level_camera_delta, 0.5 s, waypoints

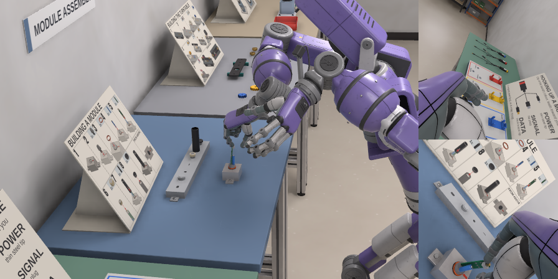R 43 875 1892, -2 95 32, -99 -6 12, 8, tips 15 30 125, 15 62 125, 6 43 74, -10 40 66. L 62 616 1407, -89 43 13, 2 -26 96, 96, tips 15 12 123, 21 -106 124, 4 -106 125, -13 -107 122. Base. Camera 988, -2 41 91, 100 5 0

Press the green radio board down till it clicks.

R500496501500500499501t500500500i500502500m500500500r500500500 L499500500
